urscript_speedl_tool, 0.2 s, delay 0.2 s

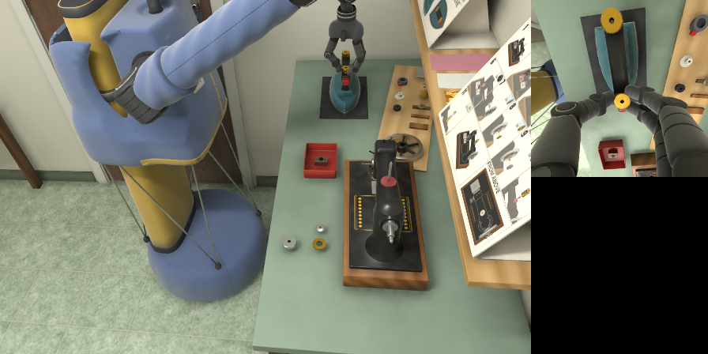R 190 867 1386, -1 100 0, 95 1 -31, 16, tips 0 -19 176, 15 18 177, -15 21 178. Base. Camera 1801, -7 70 71, 100 9 0

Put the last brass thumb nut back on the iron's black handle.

speedl(in_tool([0.002, 0.000, -0.003, 0.00, 0.00, 0.00]), a=5)
rq_move(217)
set_thumb([0.000, -0.005, -0.001])
set_index([0.000, 0.006, 0.001])
set_middle([0.000, 0.013, -0.003])
set_base([0.000, 0.000, 0.00])
